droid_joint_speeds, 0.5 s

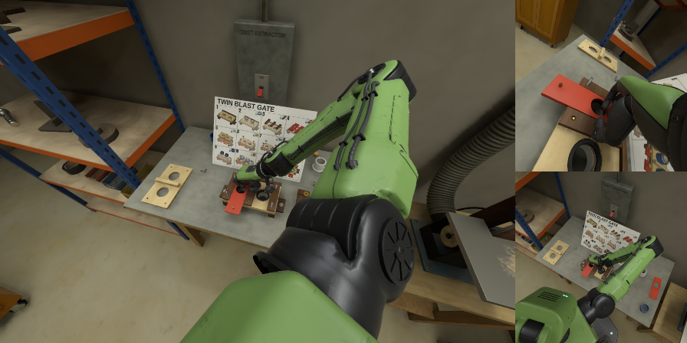R joints -50 102 126 -24 87, 378 -310 61, 4 2 -100, 94 33 4, 8, tips 18 30 106, 18 64 108, 7 43 74, -10 41 66. Torso joints 754. Base. Head -49 52. Camera 100 -58 642, 41 -47 -78, -75 -66 0

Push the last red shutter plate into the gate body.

[0.00, 0.00, 0.00, 0.00, 0.00, 0.91, 0.000, 0.000, 0.000, 0.000, 0.000, 0.000, 0.000, 0.000, 0.000, 0.000, 0.000, 0.000, 0.101, 0.000, 0.000, 0.000, 0.00, 0.00]
